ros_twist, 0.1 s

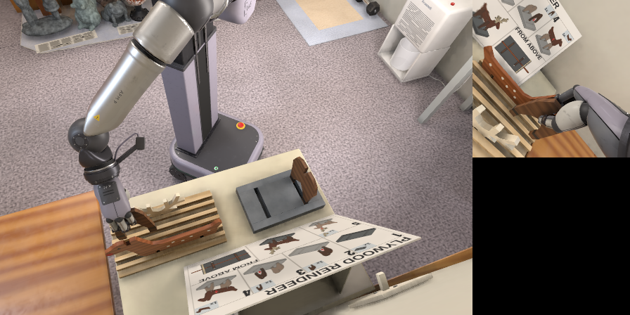R 144 -684 145, 6 -6 -100, 71 -70 8, 5, tips 13 29 105, 18 46 106, 4 46 105, -10 45 103. Base. Camera 427 -809 794, -19 48 -85, 91 42 4

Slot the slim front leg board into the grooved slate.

twist: {linear: {x: 0.108, y: 0.096, z: 0.073}, angular: {x: -0.01, y: 0.08, z: 0.57}}
gripper: {position: 0.000}
thumb: {thumb_x: 0.000, thumb_y: 0.000, thumb_z: 0.000}
index: {index_x: 0.000, index_y: 0.000, index_z: 0.000}
middle: {middle_x: 0.000, middle_y: 0.000, middle_z: 0.000}
ring: {ring_x: 0.000, ring_y: 0.000, ring_z: 0.000}
cmd_vel: {linear: {x: 0.000, y: 0.000}, angular: {z: 0.00}}
